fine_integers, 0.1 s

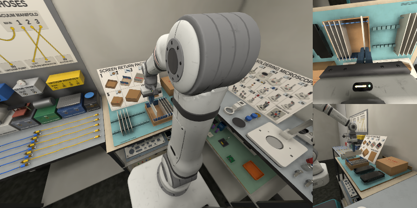R 437 -33 144, 0 1 -100, 0 100 1, 2. Base. Head -23 46. Camera -3 119 612, 64 -27 -72, -39 -92 0
43736,-3345,14410,-45,-31394,-149,196,0,0,0,-3994,8094

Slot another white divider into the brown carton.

43676,-7862,14292,-30,-31395,13,0,-2,0,1,-3994,8094
